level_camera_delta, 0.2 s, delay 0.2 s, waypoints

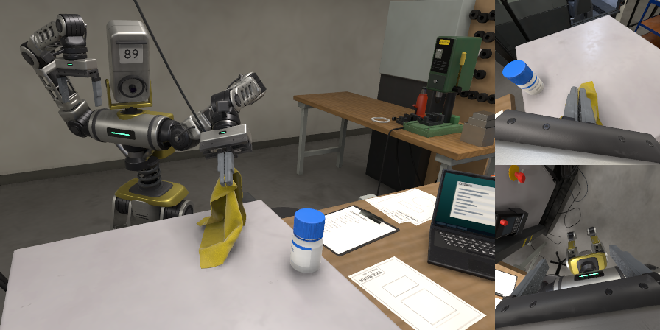R -491 244 1095, 0 100 0, -94 0 33, 110. L -38 325 720, 5 61 -79, -96 25 14, 2. Camera 473, 1 37 93, 100 -2 0

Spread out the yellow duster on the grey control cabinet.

R500500500500500500500 L526561562516515515498
